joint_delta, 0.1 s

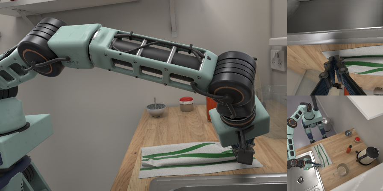R joints 36 73 38 44 4 71 -121, 716 -100 946, 21 61 -76, -96 -3 -28, 2. Torso joints 389. Camera 571 -672 1225, -14 97 -20, 99 12 -11

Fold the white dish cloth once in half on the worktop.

R500500500500500500500527
